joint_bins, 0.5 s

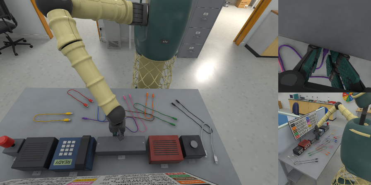R joints 115 36 29 100 -72 -44 44, 735 -301 863, -1 0 -100, 1 -100 0, 20. Torso joints 734. Base. Camera 1024 -235 1593, -64 7 -77, 3 100 6

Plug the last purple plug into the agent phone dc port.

128 128 127 129 128 128 128 57 128 128 128 128
